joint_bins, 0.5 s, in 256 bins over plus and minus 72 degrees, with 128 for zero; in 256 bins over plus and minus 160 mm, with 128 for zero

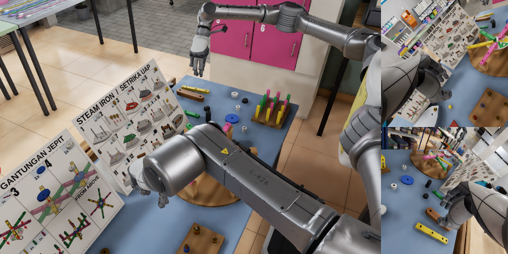R joints 81 46 -65 61 125 -79 -69, 737 -177 128, -1 6 -100, -14 99 6, 30, tips 15 27 134, 26 74 136, 7 74 135, -11 44 71. L joints 111 120 -104 119 109 -55 -7, 483 532 243, 0 0 -100, -92 40 0, 32, tips 15 -27 134, 25 -75 135, 7 -75 135, -11 -44 71. Torso joints 627. Base. Camera 205 849 804, 38 -65 -66, -87 -48 -2

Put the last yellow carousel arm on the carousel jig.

121 116 132 104 122 121 108 74 128 128 128 128 128 128 128 128 128 128 128 128 128 128 128 128 128 128 128 79 128 128 128 128 128 128 128 128 128 128 128 128 128 128 128 128
